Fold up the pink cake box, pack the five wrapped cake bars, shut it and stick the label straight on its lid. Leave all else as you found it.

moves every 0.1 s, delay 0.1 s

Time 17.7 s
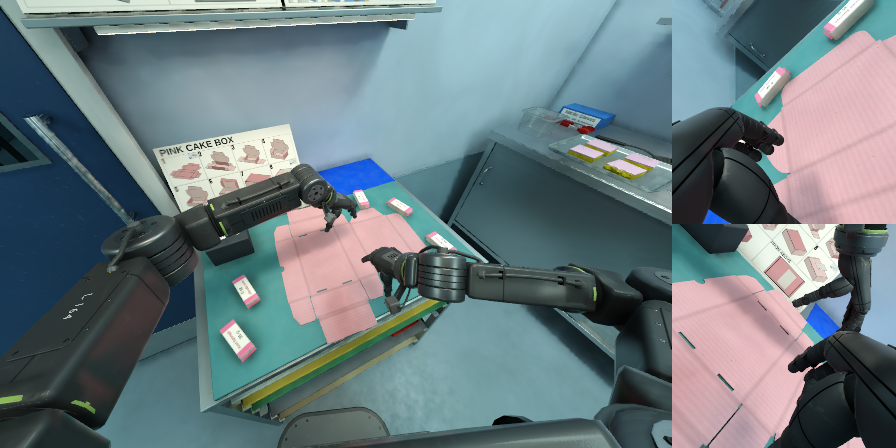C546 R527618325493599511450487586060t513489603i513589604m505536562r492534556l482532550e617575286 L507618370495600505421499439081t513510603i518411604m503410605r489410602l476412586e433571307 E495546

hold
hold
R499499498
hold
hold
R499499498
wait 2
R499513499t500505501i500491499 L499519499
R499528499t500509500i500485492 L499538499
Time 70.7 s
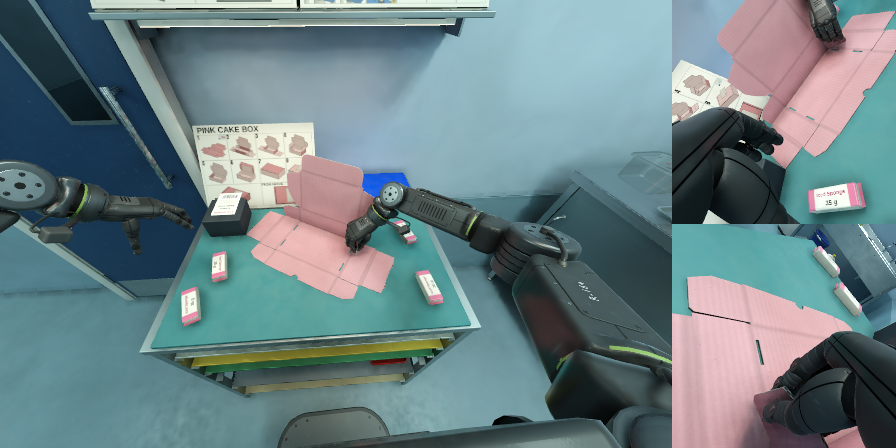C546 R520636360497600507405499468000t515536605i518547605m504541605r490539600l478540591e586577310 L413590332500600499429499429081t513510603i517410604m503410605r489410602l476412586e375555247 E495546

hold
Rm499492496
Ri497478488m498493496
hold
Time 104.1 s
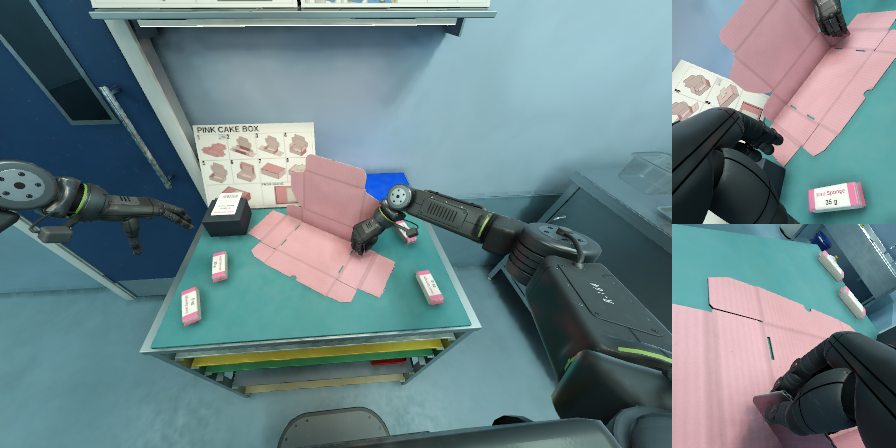C546 R524635358497600507406500467000t513536604i518546605m503544606r491541600l478540591e592576309 L413590331500600499429499429081t513510603i517410604m503410605r489410602l476412586e376555246 E495546

hold
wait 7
Rt498537476m501490495r502492495
hold
hold
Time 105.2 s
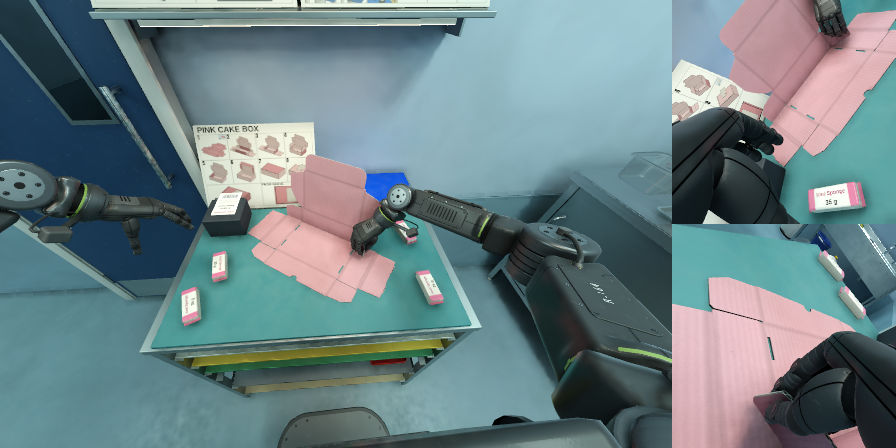C546 R524635358497600507406500467000t513536604i518546605m503544606r490541600l478540591e591576309 L413590331500600499429499429081t513510603i517410604m503410605r489410602l476412586e376555247 E495546

Rm500491496r500493495
hold
hold
Rm501490495r502492495
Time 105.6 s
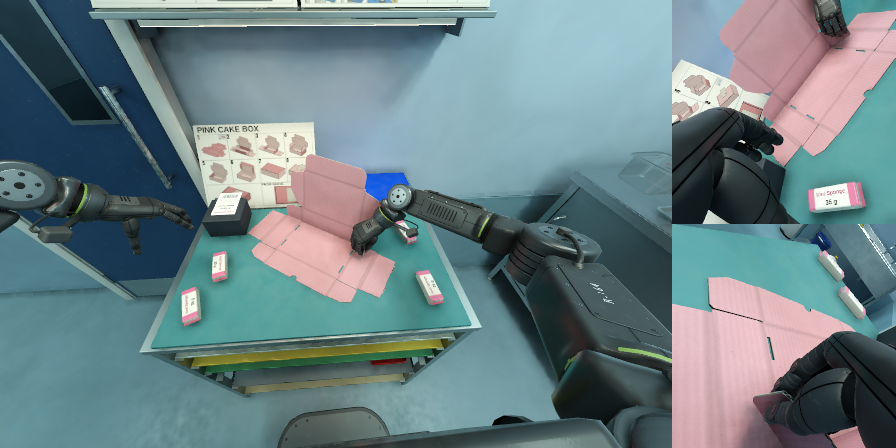C546 R524635358497600507406500467000t513536605i518546605m503544606r489540599l478540591e592576309 L413590331500600499429499429081t513510603i517410604m503410605r489410602l476412586e376555246 E495546

hold
hold
Rr504491495
hold
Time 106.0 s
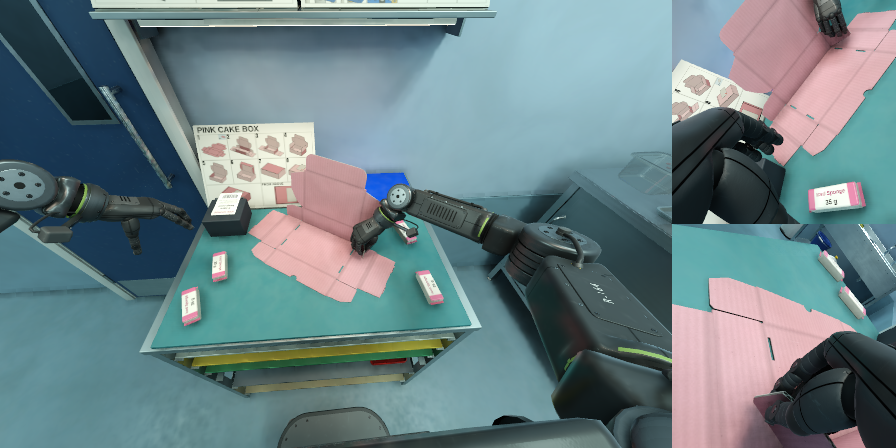C546 R524635358497600506406500467000t513536605i518546605m503543606r488540599l478540591e591576309 L413590332500600499429499429081t513510603i517410604m503410605r489410602l476412586e376555247 E495546

hold
hold
Rr502492495
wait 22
Rt498537475m501489494
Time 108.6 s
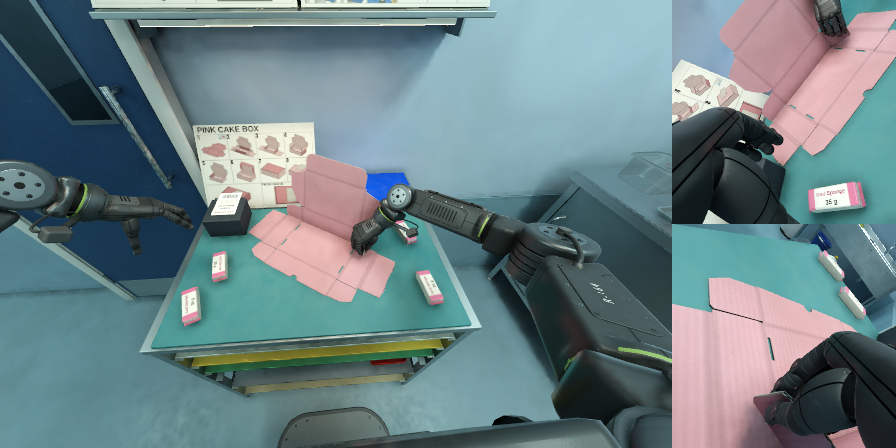C546 R524635358497600507406500467000t513536605i518546605m503543606r490540599l478540591e591576309 L413590332500600499429499429081t513510603i517410604m503410605r489410602l476412586e376555247 E495546

hold
L505502505500498500500
Rm500490495 L515510522500494501500
L526519541500489502500
L535526555500486503500
Rm503488493 L539529561500484503500
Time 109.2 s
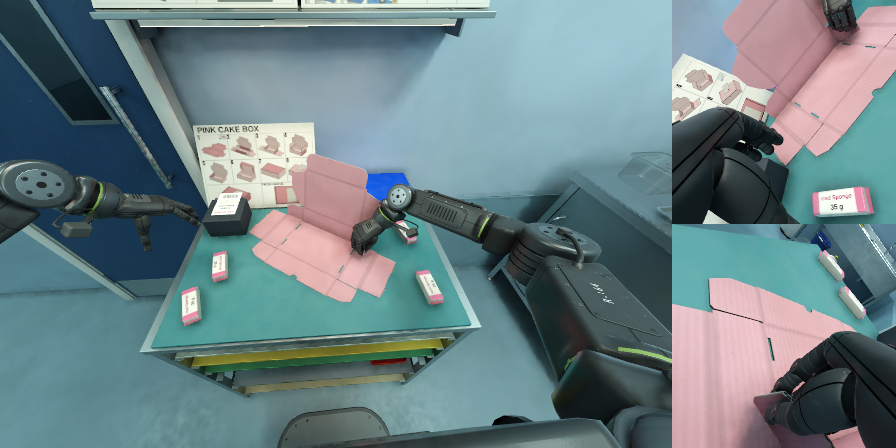C546 R524635358497600507406500467000t513536605i518546605m501543606r490540599l478540591e592576309 L416593337499600499433498426081t513510603i517410604m503410605r489410602l476412586e377557252 E495546

L541530563500483503500
L541530563500482503500
Rm500491495 L542530563501482503500e541515561
L541529563501482503500e547512560
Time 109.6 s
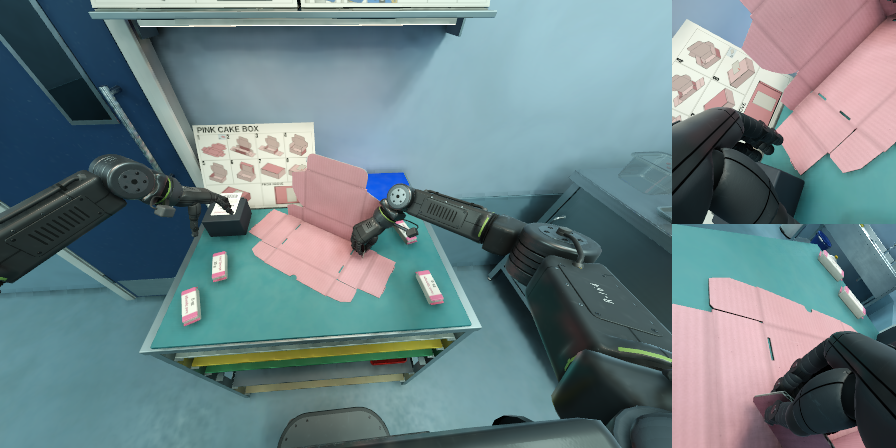C546 R524635358497600507406500467000t513535605i518546605m504543606r490539599l478540591e592576308 L427602356497600496447495415081t513510603i517410604m503410605r490410602l476412586e385563272 E495546

L541529563501483503500e554510559
Rm502489494 L541530563501483504500
L541531563501483504500
L540534560502483504500
